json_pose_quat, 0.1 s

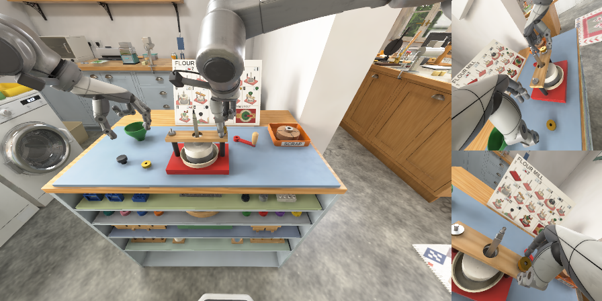R 535 22 147, 0 -1 -100, 100 -7 0, 23, tips 14 23 134, 16 78 136, 7 47 80, -11 43 71. L 504 281 157, 0 0 -100, -67 74 0, 70, tips 12 -8 134, 26 -93 136, 7 -94 135, -11 -43 71. Camera 139 4 382, 77 1 -63, 2 -100 0
{"right": {"position": [0.535, 0.022, 0.147], "rotation": [0.003, 0.733, 0.680, -0.001], "gripper": 0.023, "thumb": [0.014, 0.023, 0.134], "index": [0.016, 0.078, 0.136], "middle": [0.007, 0.047, 0.080], "ring": [-0.011, 0.043, 0.071]}, "left": {"position": [0.504, 0.281, 0.157], "rotation": [0.002, -0.362, 0.932, 0.000], "gripper": 0.070, "thumb": [0.012, -0.008, 0.134], "index": [0.026, -0.093, 0.136], "middle": [0.007, -0.094, 0.135], "ring": [-0.011, -0.043, 0.071]}}

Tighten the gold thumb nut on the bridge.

{"right": {"position": [0.536, 0.022, 0.147], "rotation": [0.000, 0.592, 0.806, 0.001], "middle": [0.007, 0.047, 0.079]}, "left": {"rotation": [0.002, -0.362, 0.932, 0.001], "gripper": 0.069}}
